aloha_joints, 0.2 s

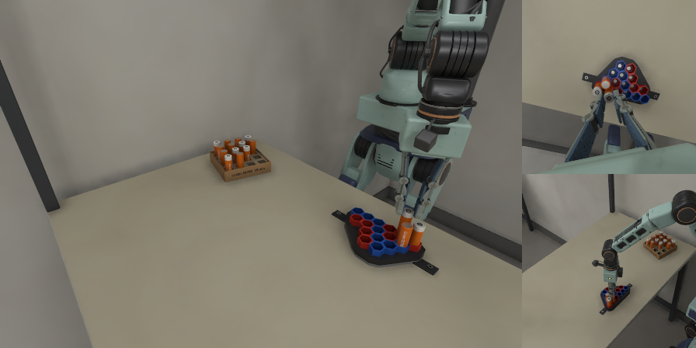R joints -36 33 -2 102 1 45 1, 443 274 111, 1 0 -100, 52 -85 0, 20. Torso joints 407. Base. Camera 978 472 462, -54 -68 -50, -78 62 0
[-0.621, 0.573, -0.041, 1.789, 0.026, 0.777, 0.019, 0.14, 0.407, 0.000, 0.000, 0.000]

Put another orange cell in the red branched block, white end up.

[-0.620, 0.582, -0.040, 1.791, 0.026, 0.766, 0.019, 0.08, 0.407, 0.000, 0.000, 0.000]
